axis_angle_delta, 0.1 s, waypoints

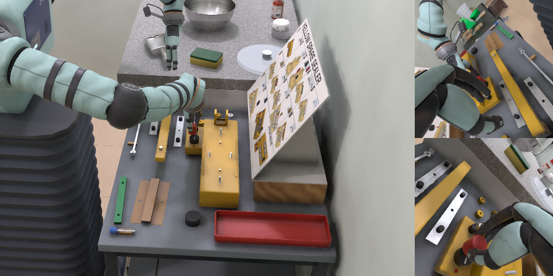R 458 58 883, 1 0 -100, 18 98 0, 17, tips 13 23 104, 18 54 106, 3 53 105. L 382 230 986, 0 0 -100, -17 98 0, 33, tips 13 -16 104, 18 -62 105, 3 -62 105. Base. Camera 515 -1179 1769, -1 80 -60, 100 4 4

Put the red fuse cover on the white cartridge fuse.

right position: 0.5 4.6 0.5; rotation: 0.04 0.01 1.00 9.4; gripper: 0.3; thumb: 0.1 1.1 -0.3; index: 0.0 -0.8 -0.2; middle: 0.0 -0.3 -0.1
left position: 0.0 0.0 0.0; rotation: 0.38 -0.53 -0.76 0.6; gripper: 3.2; thumb: 0.0 0.0 0.0; index: 0.0 0.1 0.0; middle: 0.0 0.0 0.0
base: 0.0 0.0 0.0
